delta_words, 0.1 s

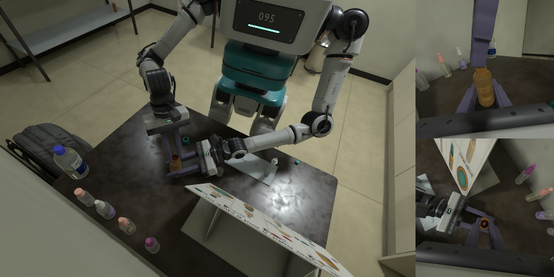R -77 571 359, 13 95 -28, -92 1 -40, 22. L -100 660 357, -93 31 -19, -20 0 98, 41. Base. Camera 695, 5 79 61, 100 -6 0

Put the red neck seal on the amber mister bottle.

R right 0 open 15 L right 0 tipaway 0 close 5 B500500500
